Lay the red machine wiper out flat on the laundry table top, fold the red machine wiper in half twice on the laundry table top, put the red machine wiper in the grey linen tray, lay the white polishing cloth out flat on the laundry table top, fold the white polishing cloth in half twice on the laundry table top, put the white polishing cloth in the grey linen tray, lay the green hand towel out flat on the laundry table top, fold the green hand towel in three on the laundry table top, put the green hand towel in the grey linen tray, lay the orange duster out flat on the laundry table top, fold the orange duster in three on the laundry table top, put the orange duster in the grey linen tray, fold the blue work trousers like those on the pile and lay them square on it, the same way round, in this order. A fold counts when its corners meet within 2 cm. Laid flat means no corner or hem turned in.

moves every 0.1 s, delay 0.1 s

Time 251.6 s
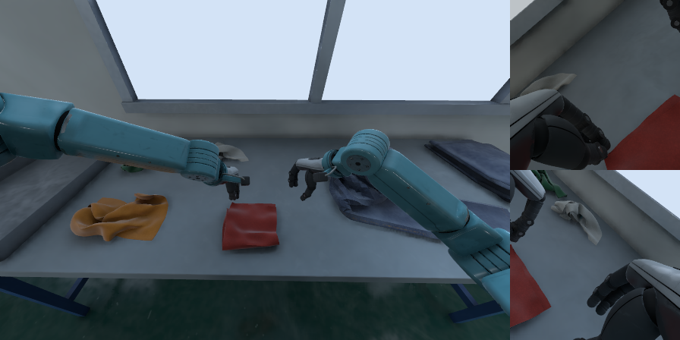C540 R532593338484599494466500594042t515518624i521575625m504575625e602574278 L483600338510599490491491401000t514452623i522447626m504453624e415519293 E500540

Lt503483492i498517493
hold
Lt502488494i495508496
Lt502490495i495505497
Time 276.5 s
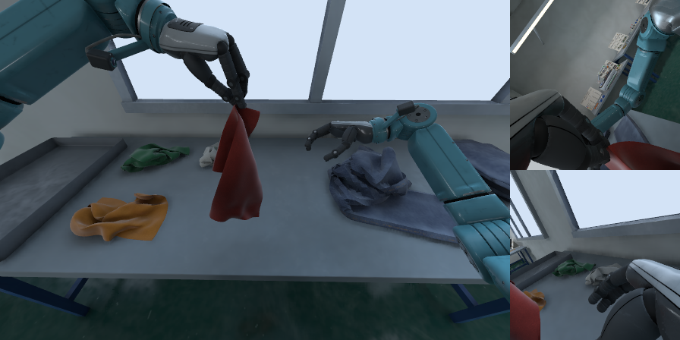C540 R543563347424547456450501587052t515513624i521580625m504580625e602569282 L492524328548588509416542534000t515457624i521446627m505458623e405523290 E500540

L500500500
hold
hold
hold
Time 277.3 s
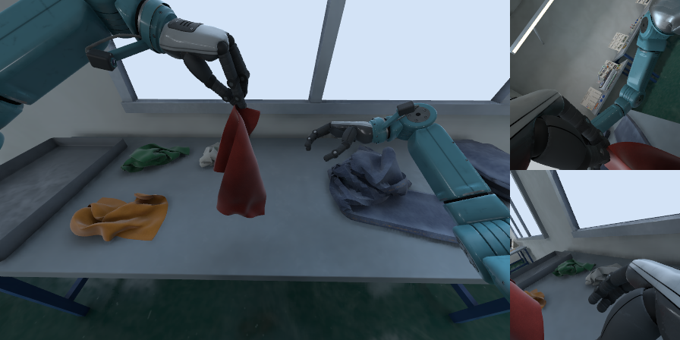C540 R543563347424547456450501587052t515513624i521580625m504580625e602569282 L492524328548588509416542534000t515457624i521446627m505458623e405523290 E500540

hold
hold
hold
hold
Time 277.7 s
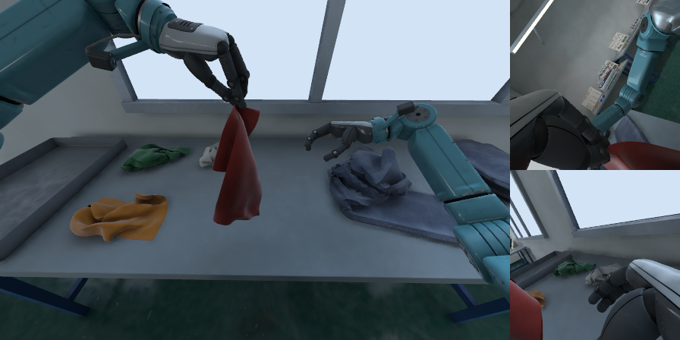C540 R543563347424547456450501587052t515513624i521580625m504580625e602569282 L492524328548588509416542534000t515457624i521446627m505458623e405523290 E500540

hold
hold
hold
hold
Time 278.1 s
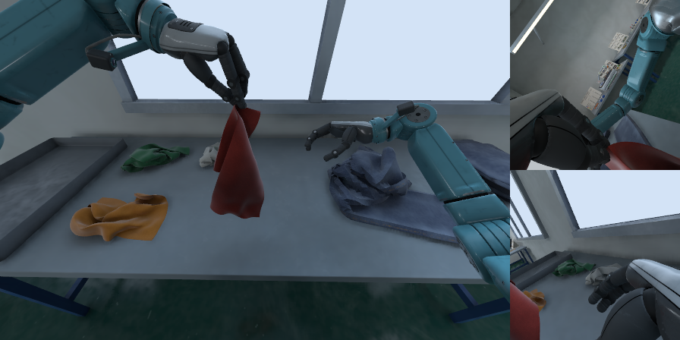C540 R543563347424547456450501587052t515513624i521580625m504580625e602569282 L492524328548588509416542534000t515457624i521446627m505458623e405523290 E500540

hold
hold
hold
hold
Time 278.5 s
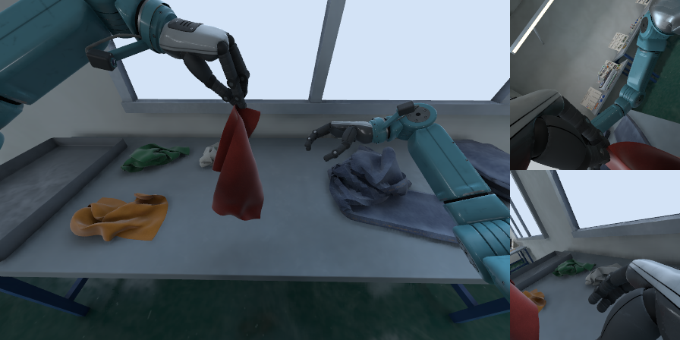C540 R543563347424547456450501587052t515513624i521580625m504580625e602569282 L492524328548588509416542534000t515457624i521446627m505458623e405523290 E500540

hold
hold
hold
hold
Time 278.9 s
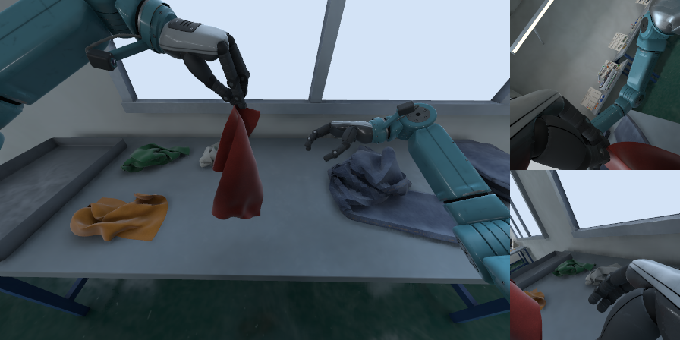C540 R543563347424547456450501587052t515513624i521580625m504580625e602569282 L492524328548588509416542534000t515457624i521446627m505458623e405523290 E500540

hold
hold
hold
hold
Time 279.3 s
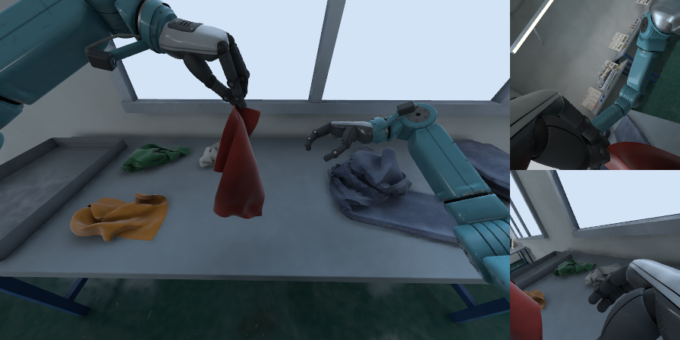C540 R543563347424547456450501587052t515513624i521580625m504580625e602569282 L492524328548588509416542534000t515457624i521446627m505458623e405523290 E500540

hold
hold
hold
hold
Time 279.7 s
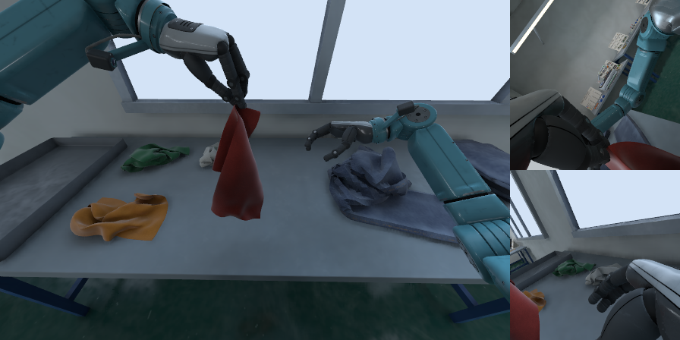C540 R543563347424547456450501587052t515513624i521580625m504580625e602569282 L492524328548588509416542534000t515457624i521446627m505458623e405523290 E500540

hold
hold
hold
hold
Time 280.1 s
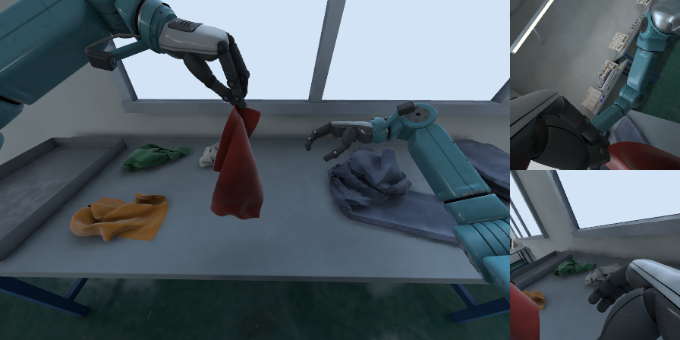C540 R543563347424547456450501587052t515513624i521580625m504580625e602569282 L492524328548588509416542534000t515457624i521446627m505458623e405523290 E500540

hold
hold
hold
hold
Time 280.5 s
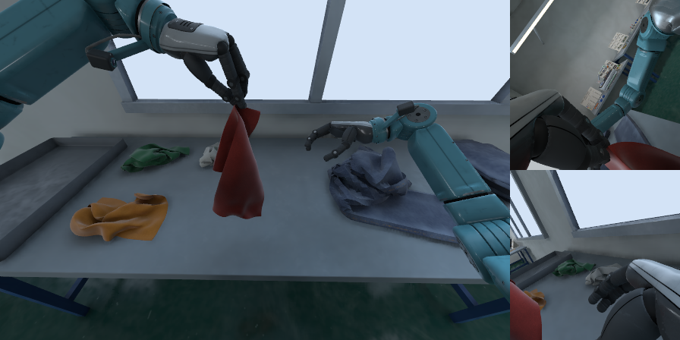C540 R543563347424547456450501587052t515513624i521580625m504580625e602569282 L492524328548588509416542534000t515457624i521446627m505458623e405523290 E500540

hold
hold
hold
R494486494499506503500t500501500i500499500m500499500
R488471488499512506500m500499500
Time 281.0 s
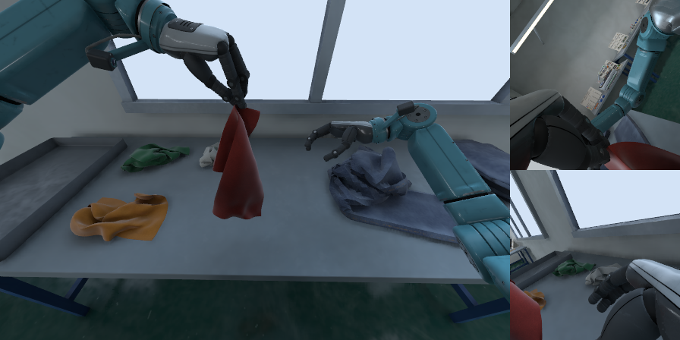C540 R543563347424547456450501587052t515513624i521580625m504580625e602569282 L492524328548588509416542534000t515457624i521446627m505458623e405523290 E500540

R486464484498515508500t500505500i500497500
R486465483498515508500t500502500i500499500m500499500
R486466484497515508500t500504500i500498500m500498500e518497483
R486466484497515508500t500499500i500499500m501500500
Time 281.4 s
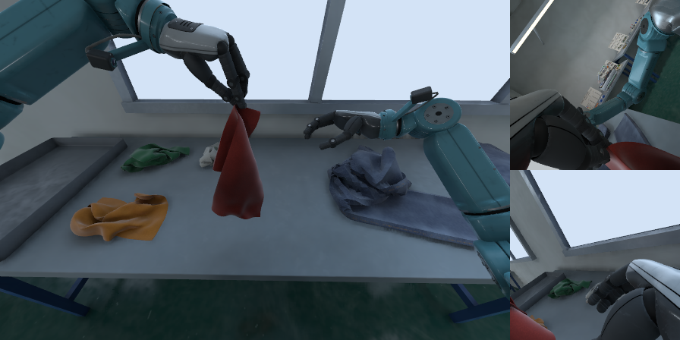C540 R537549341413539471468499595048t515516624i521578625m504579625e608571275 L492524328548588509416542534000t515457624i521446627m505458623e405523290 E500540

R485466483498515508500t500499500m500499500
R485470484498513508500t500499500
R490481490499508506500
R496493496
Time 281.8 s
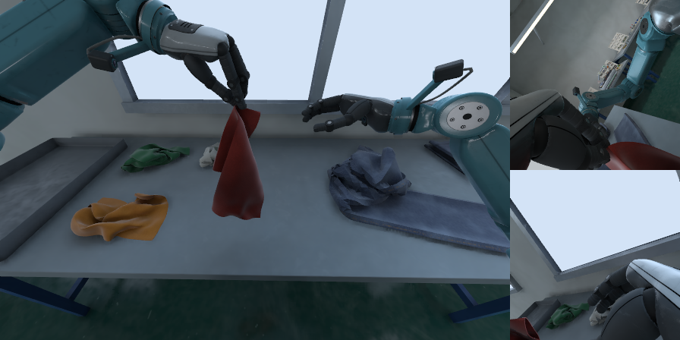C540 R530535335405528489489499599047t515516624i521577625m504578625e614568271 L492524328548588509416542534000t515457624i521446627m505458623e405524290 E500540

hold
hold
hold
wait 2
R487497501500497500500t500501500i500499500
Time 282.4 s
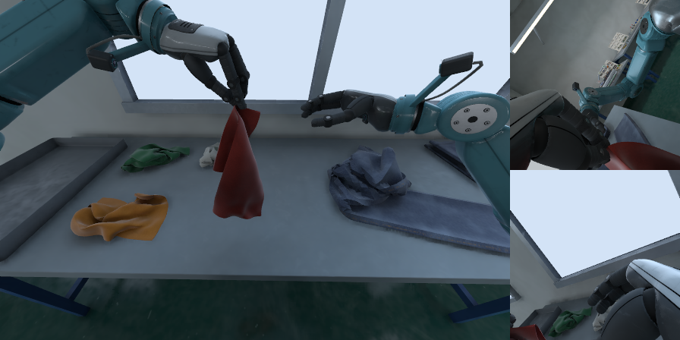C540 R529533335404526492491500600047t515516624i521577625m504578625e615568270 L492524328548588509416542534000t515457624i521446627m505458623e405524290 E500540

R475495502500493500500t501507500i500496500m500498500
R469494503500491500500t500504500m500495500
R470494503500491500500t500507499i500496499m500497499
R469493502500492500500t500501500i500498500m500499500
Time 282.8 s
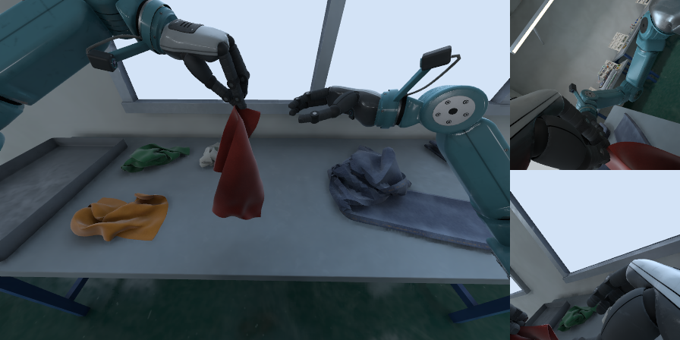C540 R521532335405526484483500599040t515520624i521574625m504576625e609567277 L492524328548588509416542534000t515457624i521446627m505458623e405523290 E500540

R469494502500492500500t500501500m500499500
R474498499t501509498i500494499m500496499
R480502496t500500501i500499500m500499500
R484504494500500500500t500502500i500498500m500499500
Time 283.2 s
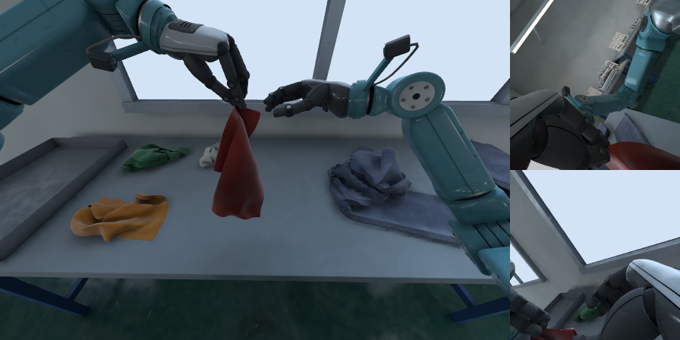C540 R508530335407526474473500596029t516526623i521569625m504572624e599566285 L492524328548588509416542534000t515457624i521446627m505458623e405523290 E500540

R484504495t500508499i500494500m500497500
R483504495t499500500i500501500m500501500
R484504495t500496501m500500501
R490502497
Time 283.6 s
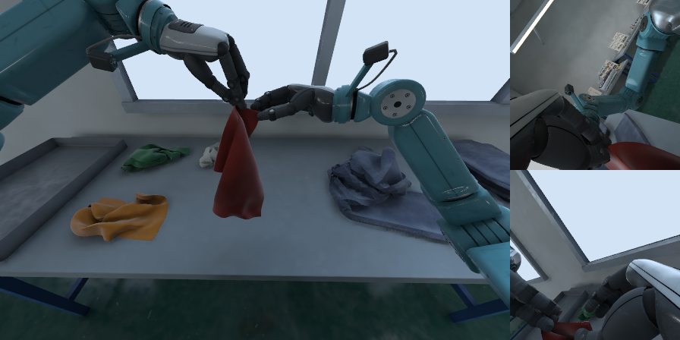C540 R502532333407526473472500596024t515529623i521567625m504571625e596567286 L492524328548588509416542534000t515457624i521446627m505458623e405523290 E500540

R496501499
hold
Rt500499500
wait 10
Rt500504500i500498501m500496500
Rt500505500i500497501m500494500
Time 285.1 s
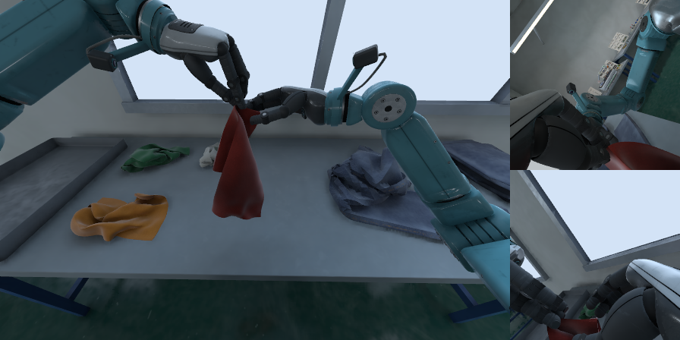C540 R499532332407526474473500596033t515523625i521571625m504571626e595567287 L492524328548588509416542534000t515457624i521446627m505458623e405524290 E500540

Ri500496500
Rt500503499m500498499
Rt499500500m500499500
Rt500504500i500495500m500495500
hold
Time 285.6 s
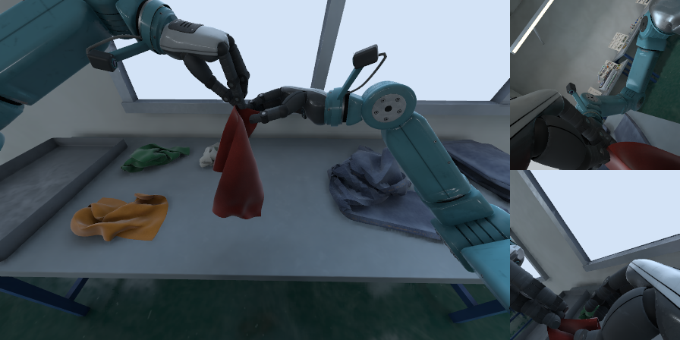C540 R499532332407526474473500596023t515528624i521567625m504565625e595567287 L492524328548588509416542534000t515457624i521446627m505458623e405524290 E500540

Rt500504500i500495500m500495500
Rt500504499i500497499m500498499
Rt501512496i500492497m500496498
Rt500501500i500499500m500499500
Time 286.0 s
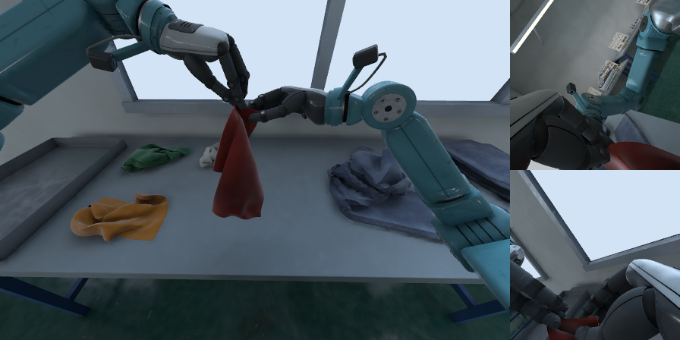C540 R499532332407526474473500596013t515532624i521561625m504560625e595567287 L492524328548588509416542534000t515457624i521446627m505458623e405524290 E500540

Rt500502500i500499500m500499500
Rt500505499i500497500m500498500
Rt501509497i500494498m500496499
Rt501512495i499491497m500495498
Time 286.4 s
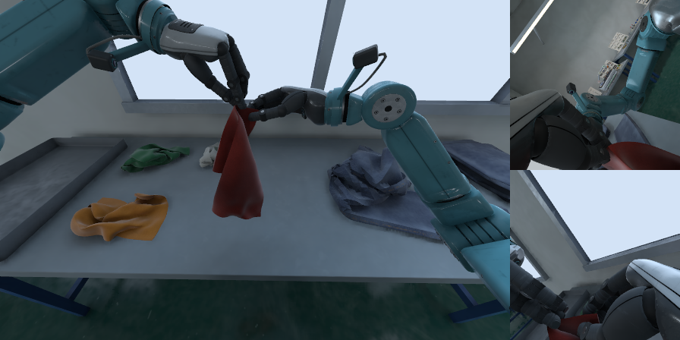C540 R499532332407526474473500596005t516538623i521558624m504558625e595567287 L492524328548588509416542534000t515457624i521446627m505458623e405524290 E500540

Rt502519492i499487495m500492497
Rt502520491i499487495
hold
Rt502521490i499486494m501491496
